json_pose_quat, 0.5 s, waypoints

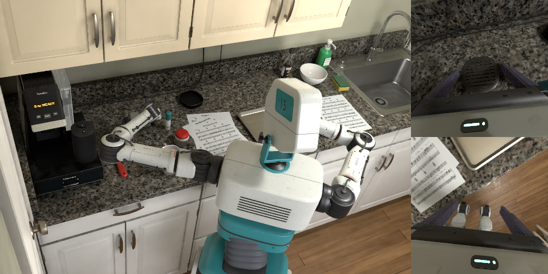R 372 -21 64, 0 0 -100, 0 -100 0, 128. L 451 606 20, 55 39 -74, 57 -82 0, 128. Base. Camera -989 112 1402, 72 9 -69, 23 -97 12
{"right": {"position": [0.372, -0.021, 0.064], "rotation": [0.000, 1.000, 0.000, 0.000], "gripper": 0.128}, "left": {"position": [0.451, 0.606, 0.020], "rotation": [0.109, -0.890, -0.281, -0.341], "gripper": 0.128}, "base": [0.000, 0.000, 0.000]}

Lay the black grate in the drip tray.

{"right": {"position": [0.372, -0.020, 0.063]}, "left": {"position": [0.451, 0.606, 0.031], "gripper": 0.090}}
